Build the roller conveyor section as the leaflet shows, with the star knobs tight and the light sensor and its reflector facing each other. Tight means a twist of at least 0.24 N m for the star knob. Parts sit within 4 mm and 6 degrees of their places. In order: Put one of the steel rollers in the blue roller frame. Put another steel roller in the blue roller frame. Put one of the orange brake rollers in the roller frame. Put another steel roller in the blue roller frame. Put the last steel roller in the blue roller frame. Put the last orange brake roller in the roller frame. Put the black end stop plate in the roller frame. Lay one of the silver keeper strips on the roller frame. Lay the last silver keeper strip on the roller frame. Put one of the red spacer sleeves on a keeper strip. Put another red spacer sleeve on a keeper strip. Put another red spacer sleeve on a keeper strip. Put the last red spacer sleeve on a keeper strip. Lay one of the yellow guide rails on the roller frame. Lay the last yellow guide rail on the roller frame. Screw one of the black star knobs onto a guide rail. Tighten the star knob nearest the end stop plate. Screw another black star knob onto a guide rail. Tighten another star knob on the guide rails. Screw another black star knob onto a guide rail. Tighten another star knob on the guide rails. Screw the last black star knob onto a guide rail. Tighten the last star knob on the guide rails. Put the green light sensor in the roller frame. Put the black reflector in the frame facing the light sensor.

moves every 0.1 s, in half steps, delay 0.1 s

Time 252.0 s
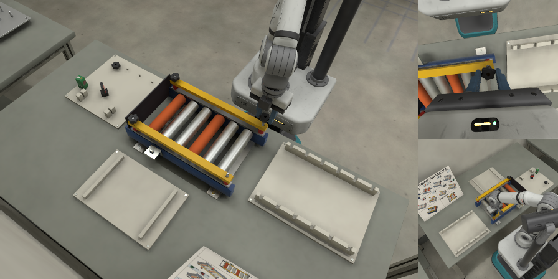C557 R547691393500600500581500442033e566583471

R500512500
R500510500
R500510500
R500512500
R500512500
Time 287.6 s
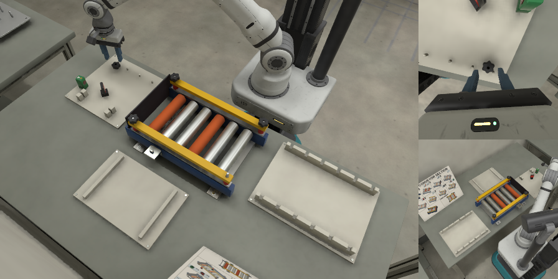C557 R411713481501600500402501521044e494612471

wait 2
R500522500
R500542500499502502500
R500546500
R500534500
R500518500
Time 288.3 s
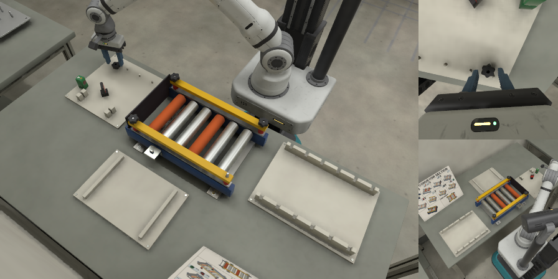C557 R411720481500600499402500522044e491615471

R500506500
hold
hold
R500500500500500500479
hold
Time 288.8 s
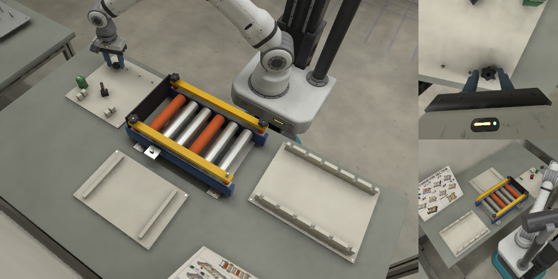C557 R411722481500600499402500522044e491615471

hold
hold
hold
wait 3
R500486500
R501474498
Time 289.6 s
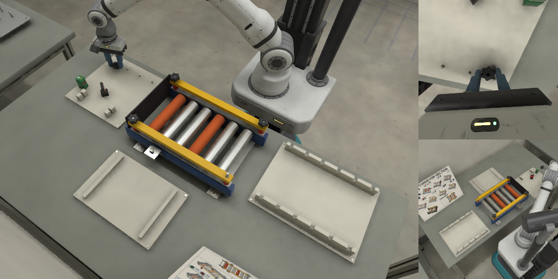C557 R411722481500600499402500522033e491615471

R507466492502496501500
R518468478500488500500
R540470450501472498500
R559466423501458498500
R573456406500448500500
